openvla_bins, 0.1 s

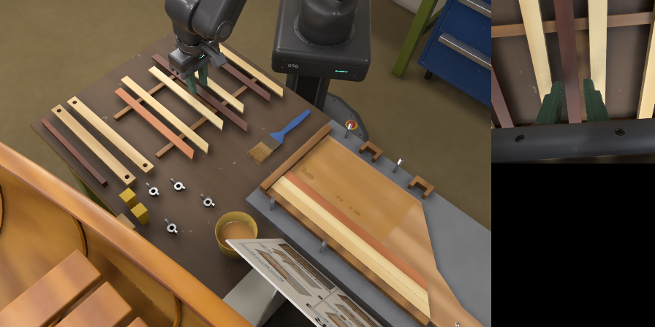R -113 -188 1060, -2 52 85, -69 61 -39, 24. Base. Camera 846, 2 -53 -85

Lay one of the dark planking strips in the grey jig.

128 128 129 128 128 128 55 128 128 128
